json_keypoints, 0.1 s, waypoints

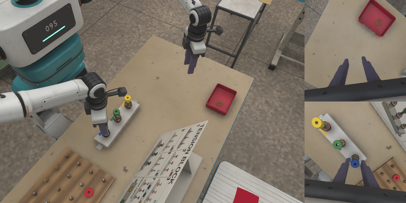R 417 -90 88, 0 0 -100, 71 -71 0, 37. L 534 338 130, 0 0 -100, 73 -68 0, 44. Base. Camera 801 -361 915, -30 48 -83, 82 58 3
{"right": {"points": [417.5, -90.2, 207.7, 396.8, -70.0, 87.8, 437.2, -110.6, 87.7]}, "left": {"points": [534.2, 337.9, 249.8, 557.8, 316.3, 129.8, 510.8, 359.7, 129.9]}, "base": [0.0, 0.0, 0.000]}

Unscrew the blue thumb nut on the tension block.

{"right": {"points": [416.8, -90.1, 207.6, 412.6, -61.9, 87.6, 420.9, -118.5, 87.7]}, "left": {"points": [534.3, 337.8, 249.8, 557.8, 316.3, 129.7, 510.8, 359.6, 129.8]}, "base": [-0.7, -0.1, 0.000]}
